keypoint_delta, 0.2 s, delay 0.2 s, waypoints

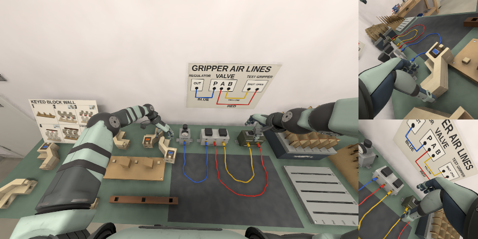R 309 416 306, 0 100 0, 4 0 100, 77, tips 12 -7 104, 18 81 107, 3 85 105, -10 85 102. L -96 632 411, -9 97 -23, -98 -5 17, 79, tips 12 7 104, 18 -85 106, 3 -85 105, -11 -86 102. Base. Camera 729, 0 75 66, 100 0 0

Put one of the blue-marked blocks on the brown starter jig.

R500500500501501501500500501t500500501i500504499m500499500r500501499 L500524497504499499495499501t500500501i500500500m500500500r500499500 B500500500
